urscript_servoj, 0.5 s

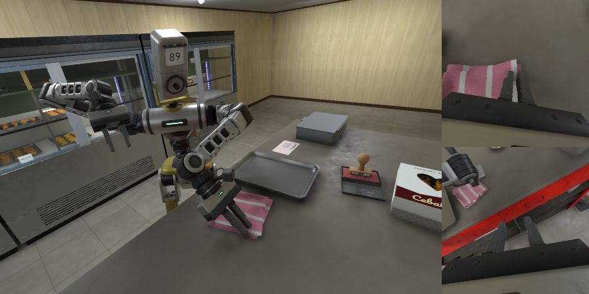R joints 151 49 -116 119 -75 57 42, 435 -119 190, 62 33 -71, 47 -88 0, 36. L joints 106 12 -117 57 -108 86 85, 651 222 18, 40 58 -71, 70 -69 -18, 10. Torso joints 465. Camera 1039 165 445, -90 4 -44, 8 99 -8
servoj([2.6332, 0.8554, -2.0289, 2.0842, -1.3078, 0.9881, 0.7381]) # right
rq_move(172) # right
servoj([1.8515, 0.2091, -2.0340, 0.9920, -1.8936, 1.5082, 1.4877]) # left
rq_move(232) # left
set_torso([0.465])

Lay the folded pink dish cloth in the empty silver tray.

servoj([2.6332, 0.8556, -2.0280, 2.0814, -1.3054, 0.9896, 0.7351]) # right
servoj([1.9839, 0.3406, -2.0448, 1.3343, -1.8884, 1.5941, 1.7946]) # left
rq_move(178) # left
set_torso([0.464])
